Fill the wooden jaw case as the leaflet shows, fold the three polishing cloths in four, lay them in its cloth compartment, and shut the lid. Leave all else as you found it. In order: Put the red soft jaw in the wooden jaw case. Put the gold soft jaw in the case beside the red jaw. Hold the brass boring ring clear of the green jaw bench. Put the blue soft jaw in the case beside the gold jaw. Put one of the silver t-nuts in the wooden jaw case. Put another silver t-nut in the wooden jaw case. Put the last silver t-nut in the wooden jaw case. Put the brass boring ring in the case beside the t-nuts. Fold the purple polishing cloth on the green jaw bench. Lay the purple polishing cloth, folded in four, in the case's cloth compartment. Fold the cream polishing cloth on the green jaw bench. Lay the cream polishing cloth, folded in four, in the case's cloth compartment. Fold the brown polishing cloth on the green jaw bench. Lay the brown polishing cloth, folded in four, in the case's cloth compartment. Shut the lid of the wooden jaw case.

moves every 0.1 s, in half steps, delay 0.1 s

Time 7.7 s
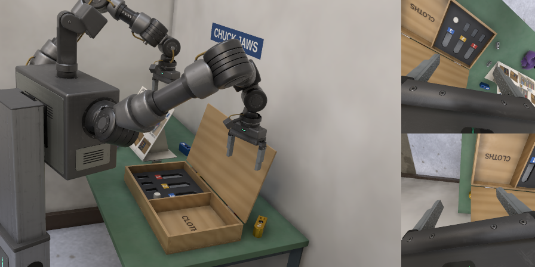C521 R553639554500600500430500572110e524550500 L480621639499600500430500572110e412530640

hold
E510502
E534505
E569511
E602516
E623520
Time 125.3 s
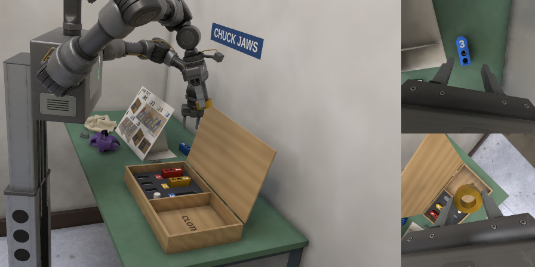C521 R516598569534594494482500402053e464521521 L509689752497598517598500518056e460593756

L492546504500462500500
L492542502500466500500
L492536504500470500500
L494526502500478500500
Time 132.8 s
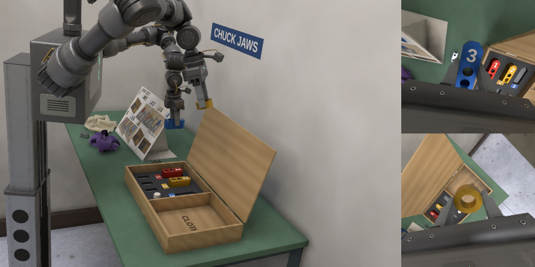C521 R516598569534594494482500402053e464521521 L490666701511599506549500413035e466570748

L460520434500508500500
L472520430500506500500
L488522429500506498500
L498522428
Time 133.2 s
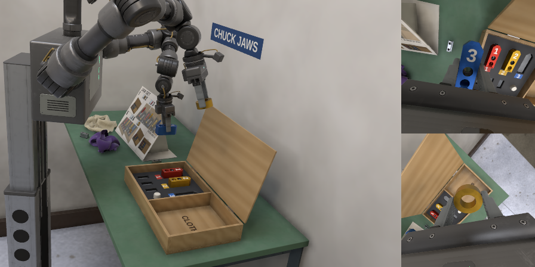C521 R516598569534594494482500402053e464521521 L482670688512599506544500410035e475573737

L512524427500504498500
L522524425e537518416
L531526424e533520414
L533526424500500498500e529522418
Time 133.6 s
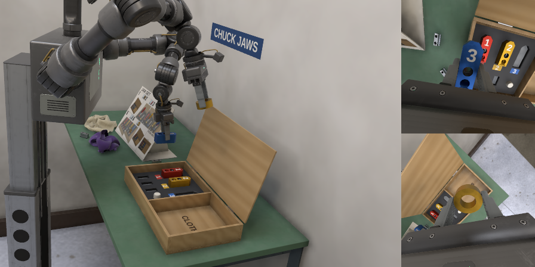C521 R517598569534594494482500402053e463522521 L484675675513599506542500409035e483577723

L534526426e525524421
L534526426500500498500
L534526426500500498500
L535526424
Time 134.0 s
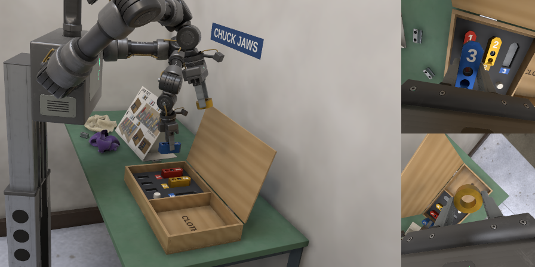C521 R517598569534594494482500402053e463521521 L490680661514599507542500409035e488581708

L535526424500500496500
L534524426
L534526430
L534524434
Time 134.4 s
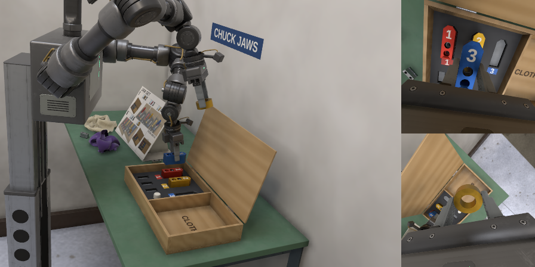C521 R517598569534594494482500402053e463521521 L497686647515599507542500409035e490587694

L536524440
L535522448
L535522456500500498500
L534522462
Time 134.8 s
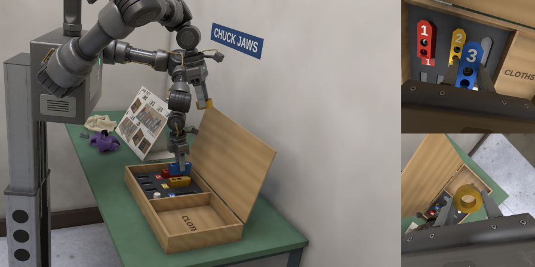C521 R517598569534594494482500402053e463521521 L504691634515599507542500409035e490592680

L532522468
L528522474
L521526479
L519528483
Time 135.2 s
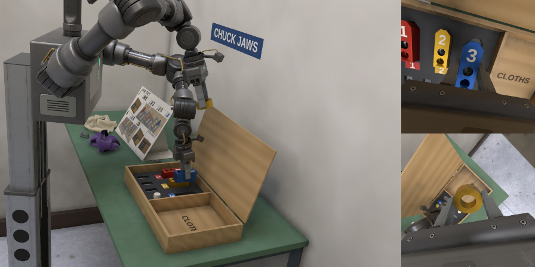C521 R517598569534594494482500402053e463521521 L510695628516599507542500409035e489595675

L513528489
L506528494
L502522496
L500520498
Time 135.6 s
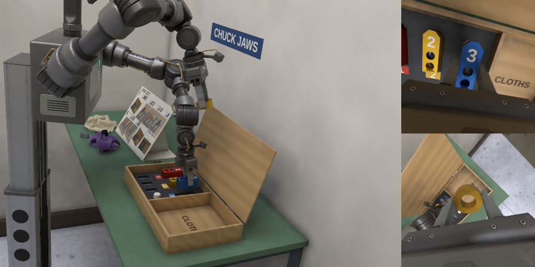C521 R517598569534594494482500402053e463521521 L513701626516598507542500409035e488600671

L500512500
L500508502502500500500
hold
hold
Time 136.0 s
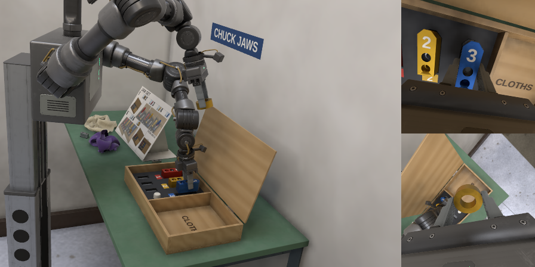C521 R517598569534594494482500402053e463521521 L513704626516598507542500409035e487602670

hold
L498504502
L498510502
L498516502
